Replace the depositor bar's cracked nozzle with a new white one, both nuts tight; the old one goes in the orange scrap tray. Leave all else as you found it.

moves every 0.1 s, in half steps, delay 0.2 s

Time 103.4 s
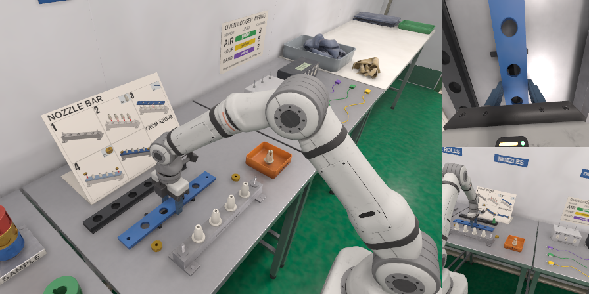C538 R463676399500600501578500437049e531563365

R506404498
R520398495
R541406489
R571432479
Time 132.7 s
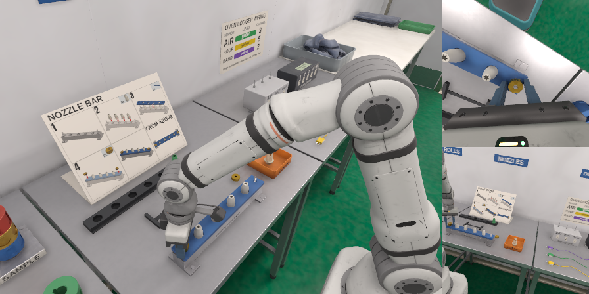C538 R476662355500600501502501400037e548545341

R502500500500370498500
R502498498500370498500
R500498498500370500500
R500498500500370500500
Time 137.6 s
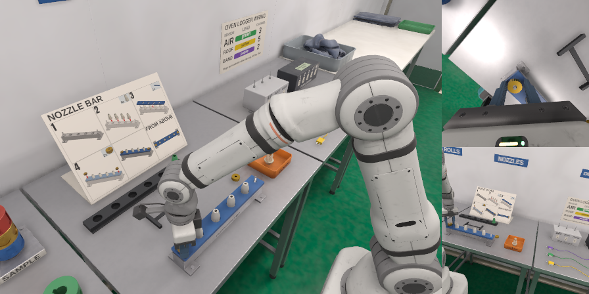C538 R477662354500600500464500593037e548545341

R500500500500376500500
R500500500500376500500
R500498500500376498500
R500500500500376498500
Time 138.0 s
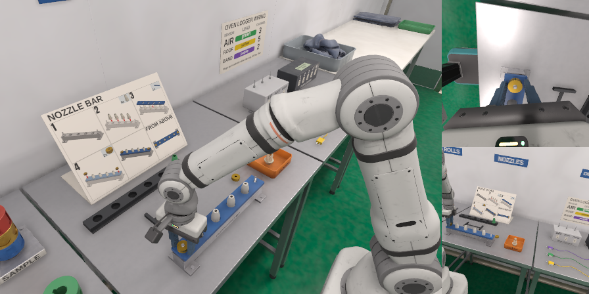C538 R477662355500600500406500535037e548545341

R500500500500378500500
R500500500500378500500
R500500500500376500500
R500500500500376498500
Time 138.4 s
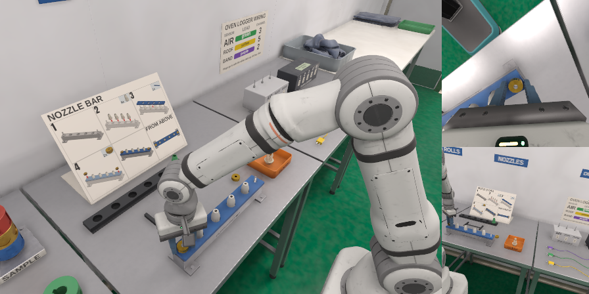C538 R477662355500600500412501453037e548545341

R500500500500376498500
R500498500500376500500
R500500500500376500500
R500498500500376500500
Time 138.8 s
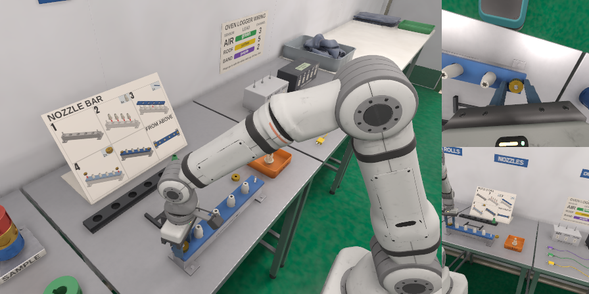C538 R477662355501600501478501403037e548546341

R500500500500376500500
R500500500500376500500
R502500500500378498500
R500500500500378498500
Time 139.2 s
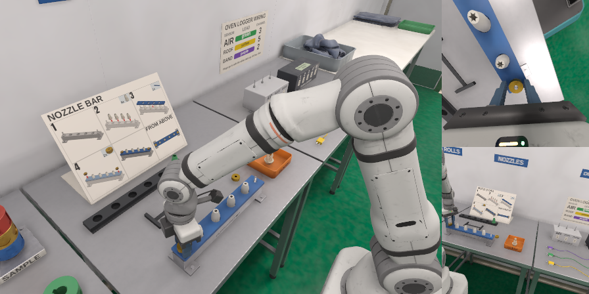C538 R476662355500600501559501419037e548545341

R500500500500376500500
R500500500500376500500
R500498500500384500481
R500498500500424500500
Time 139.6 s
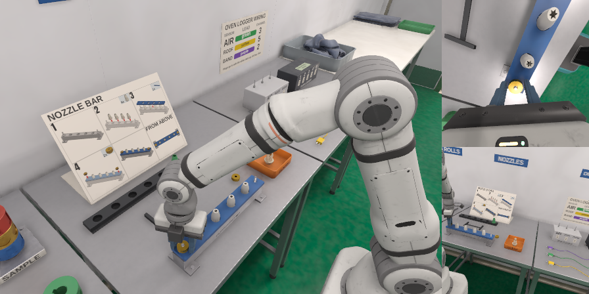C538 R476662355500600500600500491037e548546341

R500500500500468500500
R500500500500494500500
hold
hold
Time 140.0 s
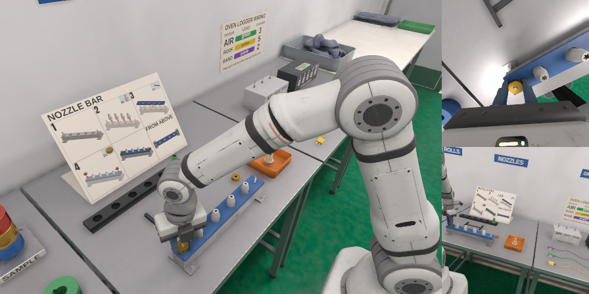C538 R476662354500600500590500544029e548546341

R502500500500546500500
R502500500500592500500
R502500500500618500500
R502500500500618502500
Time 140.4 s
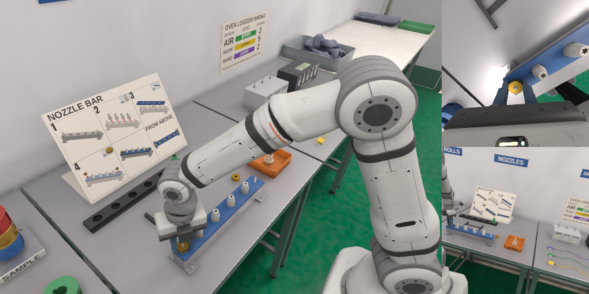C538 R476662354500600500596500527029e548546341

R502500500500618502500
R500500500500618502500
R500500500500618500500
R500500500502618500500
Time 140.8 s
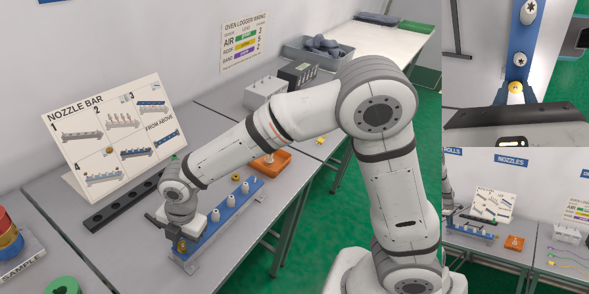C538 R476662355500600500586500449029e548545341

R498498500502620502500
R498498500502620502500
R498498502502618502500
R498500502502618502500
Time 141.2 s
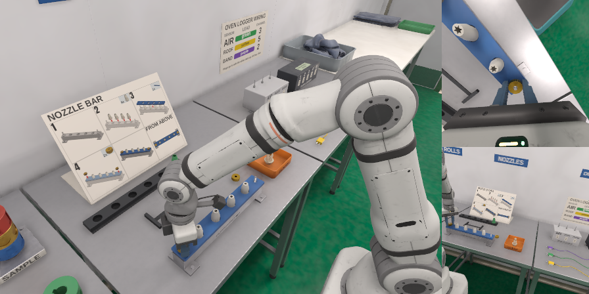C538 R477662355501600500531500405029e548545341

R498500502502618500500
R498500504502616500500
R498500504502600500500
R500500504502580500500
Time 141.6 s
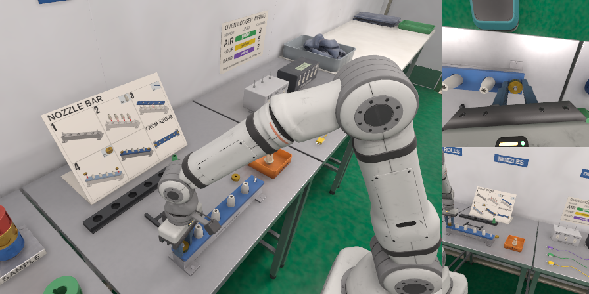C538 R477662355500600500452500412029e548546341

R500500504502568500500
R500500506502566500500
R500500506502566500500
R500500506502564500500
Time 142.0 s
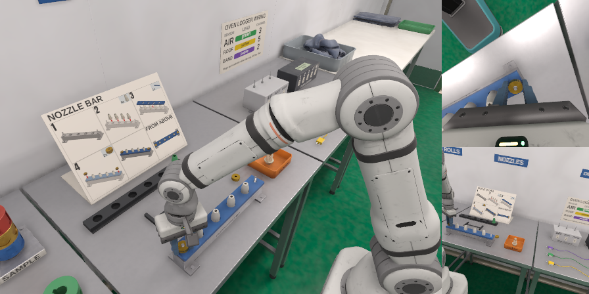C538 R477662354500600500408500460029e548545341

R500500506502550500500
R500500502500478500500
hold
hold
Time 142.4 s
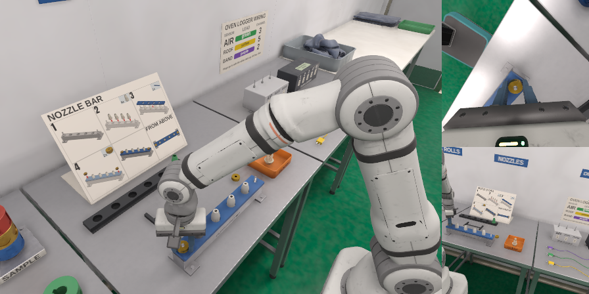C538 R477662354500600500400500494029e548545341

hold
hold
R502500500500526500500
R502500500500550500500
R502500500500546500500
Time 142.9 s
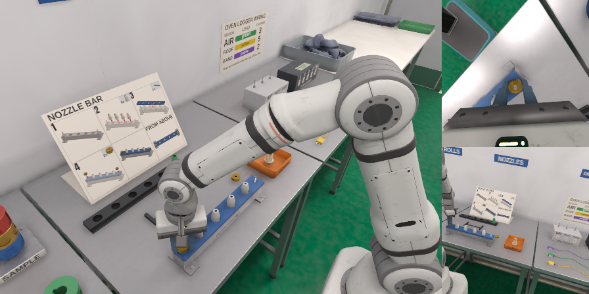C538 R477662355500600499403500477028e548546341

hold
hold
hold
R502500500500504500515
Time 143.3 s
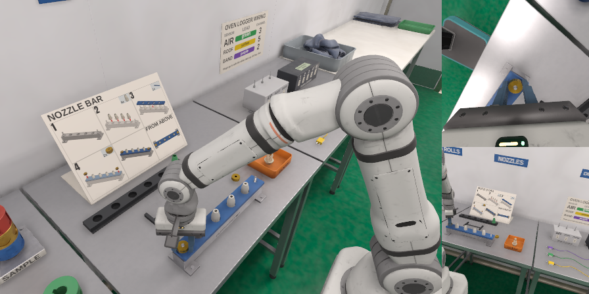C538 R477662355500600499400500499029e548545341

hold
hold
hold
hold
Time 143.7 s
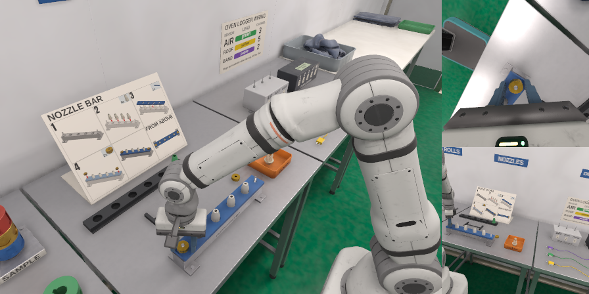C538 R477662355500600499400500501043e548545341

hold
R500480500
R500460502
R500438504502496500500
R505432510502490500500
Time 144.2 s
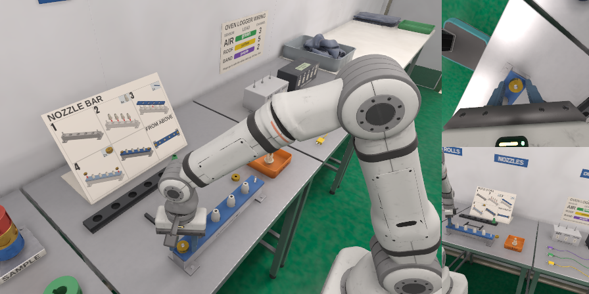C538 R477660355500600499400500501043e549545341

R512448529500472500500
R524470556500454500500
R536488582500432498500
R541494595500420498500
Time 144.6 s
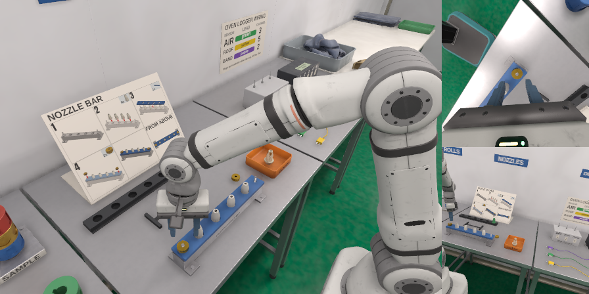C538 R479649358500600500401500489043e556542341

R548500603500412500500
R550502605500410500500
R550502603502410500500
R546498603502410500500
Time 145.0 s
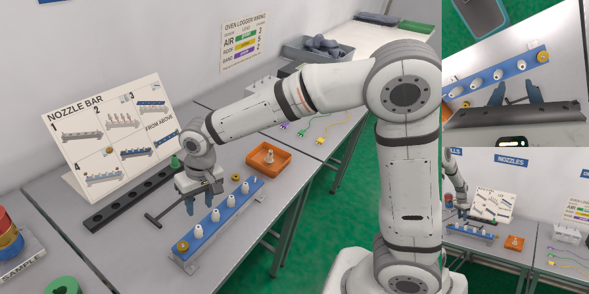C538 R487648378500600500421500438043e560541346

R546500603502408500500
R548500605502408500500
R550502605502410498500
R548500605502410498500
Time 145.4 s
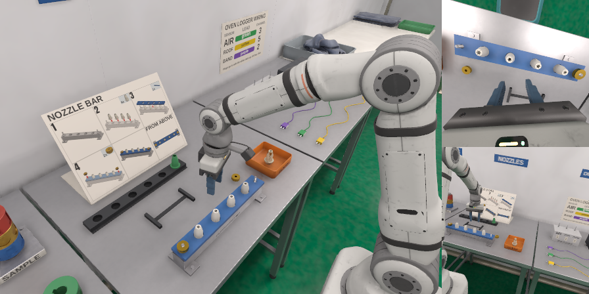C538 R495648395500600500464500407043e563541353

R548502605500410500500
R548506601500410500500
R545522593502418500500
R536538582502428500500
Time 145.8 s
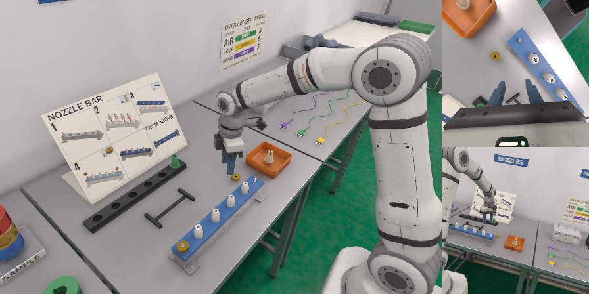C538 R506648419500600499533499406043e564543361

R524562556502448500500
R513576535502468500500
R505570514502486500500
R502550506
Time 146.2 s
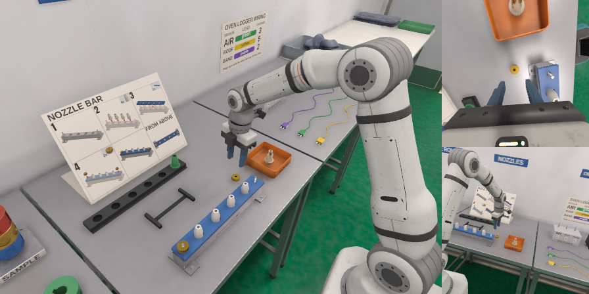C538 R513657433500600500570500429043e563547371

R502526500
hold
hold
hold
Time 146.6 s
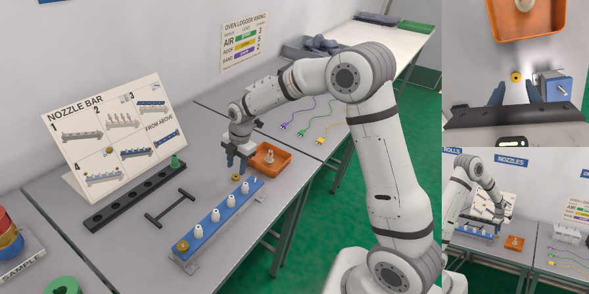C538 R513666434500600500573500431043e560551376

hold
R500510500
R502524502
R504538502
R504544500
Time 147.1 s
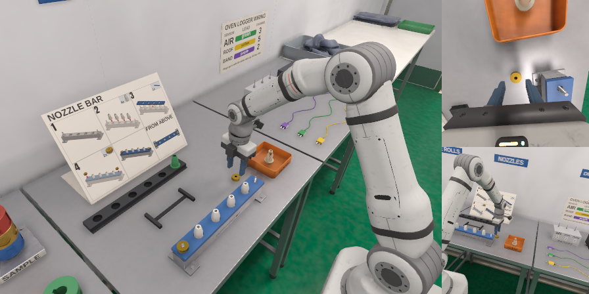C538 R513668434500600500573500431043e560551377

R502538500
R500528500
R500514502
hold
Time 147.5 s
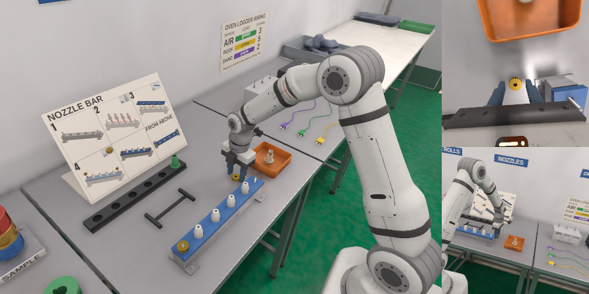C538 R514675434500600500573500431043e557554380

hold
R500500498500500500474
hold
hold
hold
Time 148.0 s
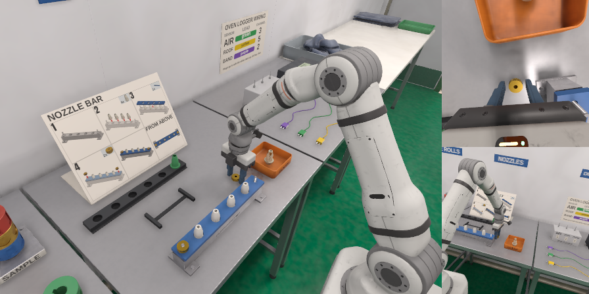C538 R514677434500600500573500431043e557555381

hold
hold
hold
hold
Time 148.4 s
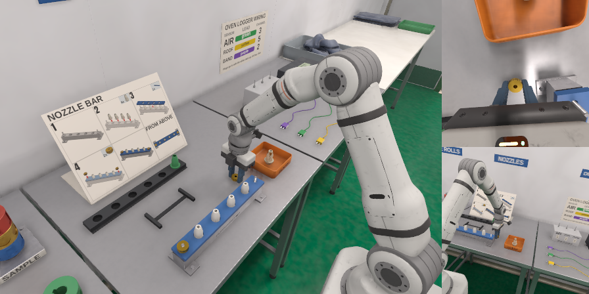C538 R514677434500600500573500431029e557555381

R502478502
R502454502
R502420500
R504404494500498498500
R511400483500488498500
R522416472498476500500
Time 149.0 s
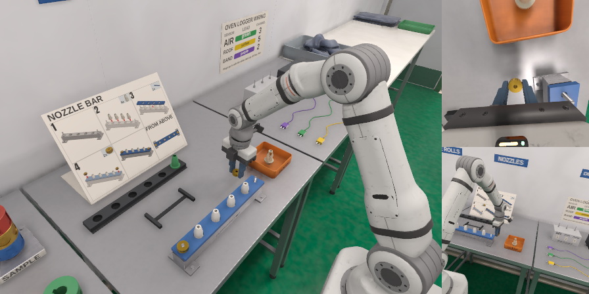C538 R514669434500600500573500431029e559552377

R529444464498466500500
R533470459500462500500
R535490455500460500500
R535496455500460500500
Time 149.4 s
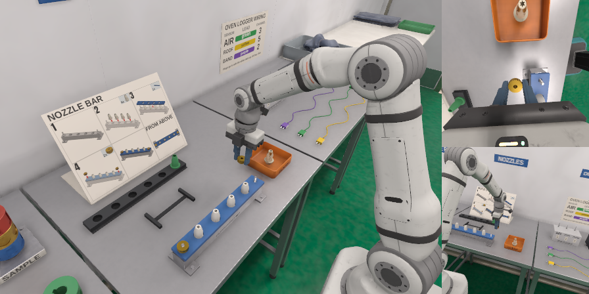C538 R518652430500600500582500442029e567544368

R535500455500462500500
R531504458500464498500
R522516468498474498500
R511524483498484500500
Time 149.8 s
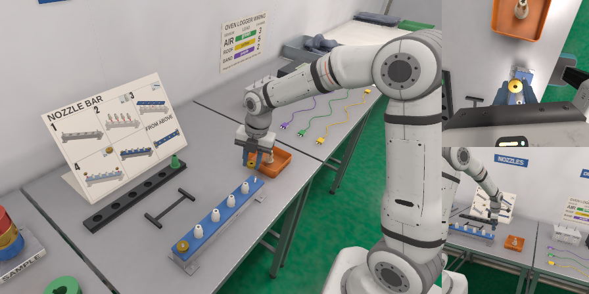C538 R524651422500600500593500463029e573540360

R504522496
hold
hold
hold
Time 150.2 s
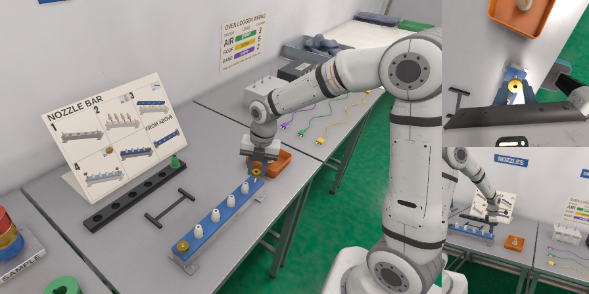C538 R527655416500600500598500479029e574539359

hold
R500500502
R502504504
R502508506
R502510504
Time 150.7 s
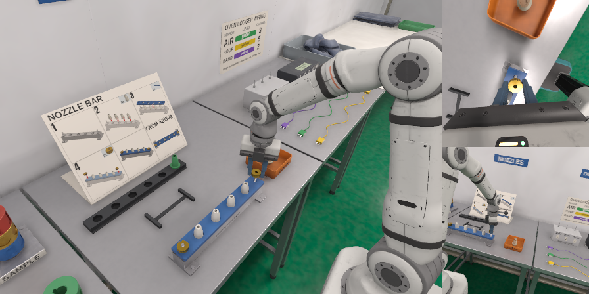C538 R527655416500600500598500479029e574539359

R500510502
R502510500
R502510500
R502510500
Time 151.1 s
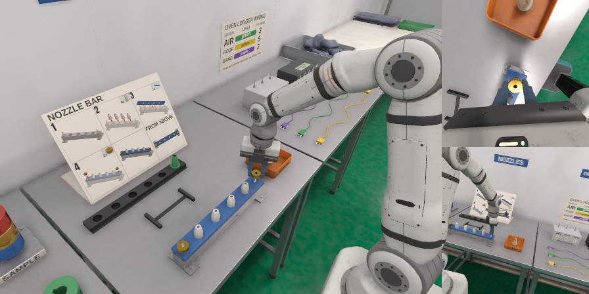C538 R528657417500600500598500479029e573540360

R500510502
R500510502
R500510502
R502510502
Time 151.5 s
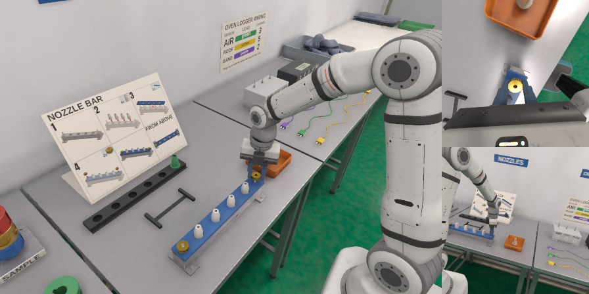C538 R528659417500600499598500479029e572540361

R502508502
hold
R502502504
hold
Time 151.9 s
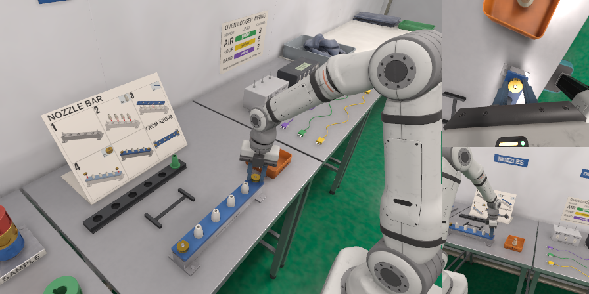C538 R528660417500600499598500479029e572541362

hold
R502502502502548498500
R502502502502596498500
R502502502502622500500
R502502502500626500500
R502502502500626498500
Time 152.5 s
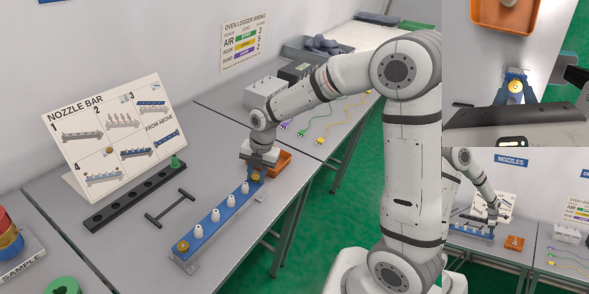C538 R528660417500600500587500451029e572541362

R502502502500626498500
R502502502500626498500
R502502502500628500500
R502502502500628500500
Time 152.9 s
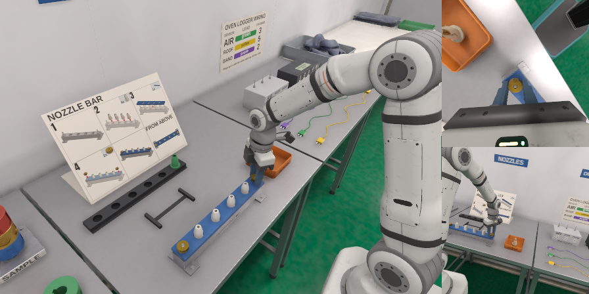C538 R528660417500600500521500402029e572541362

R502502502500626498500
R502502502500626498500
R502502502500626500500
R502502502500626500500
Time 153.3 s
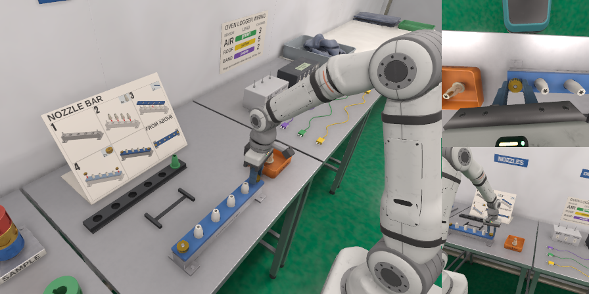C538 R528661418500600500439500421029e572541362

R502502502500626500500
R502502502500628500500
R502502502500628500500
R502502502500626500500
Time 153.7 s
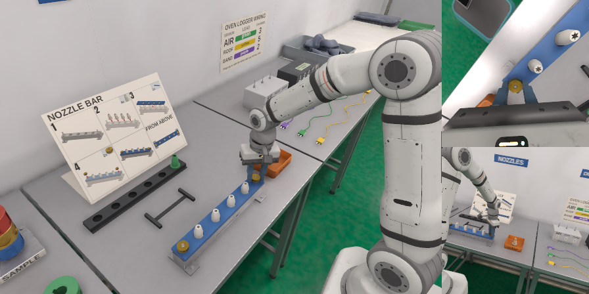C538 R528661417500600500400500494029e572541362

R502502502500626500500
R502502502500626500500
R502502502500628500500
R502502502500628500500
